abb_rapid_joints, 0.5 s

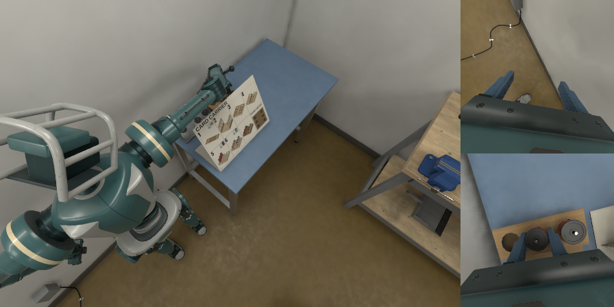R joints 76 93 -116 58 -87 46 64, 229 -798 902, -1 -35 -94, -100 4 -1, 39. L joints 41 58 -122 97 1 -48 -26, 225 381 668, 26 23 -94, 76 -65 5, 90. Torso joints 489. Base. Camera -418 -126 1975, 29 -31 -90, -75 -66 -2
T_ROB_R: MoveAbsJ [76.0,92.9,-115.8,58.4,-87.4,46.0,64.2], vmax, fine, tool0;
T_ROB_R: g_MoveTo 39.5;
T_ROB_L: MoveAbsJ [40.9,58.5,-122.4,97.3,1.3,-47.9,-26.4], vmax, fine, tool0;
T_ROB_L: g_MoveTo 90.3;
Set_torso [488.8];
Set_base [0.0,0.0,0.0];

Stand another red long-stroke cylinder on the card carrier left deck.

T_ROB_R: MoveAbsJ [75.7,92.7,-116.1,58.3,-87.1,45.5,64.3], vmax, fine, tool0;
T_ROB_R: g_MoveTo 33.4;
T_ROB_L: MoveAbsJ [40.9,58.5,-122.4,97.3,1.3,-47.8,-26.3], vmax, fine, tool0;
Set_base [-0.2,0.1,0.0];
